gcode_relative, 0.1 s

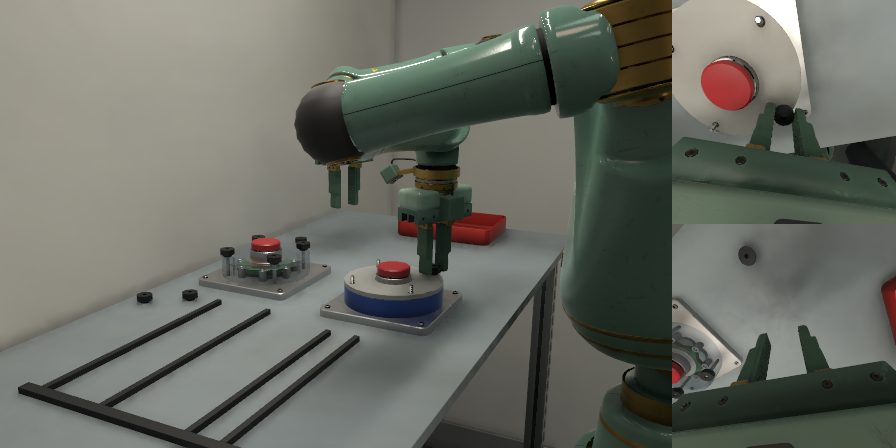R 602 -199 922, 0 0 -100, -34 -94 0, 36. L 345 5 883, 0 0 -100, -44 -90 0, 23. Base. Camera 5 981 1195, 45 -86 -24, -89 -46 0

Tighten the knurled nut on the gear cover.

T2 G91 G1 X0.0 Y0.3 Z0.0 A0.0 B0.1 C-11.1 S0.3
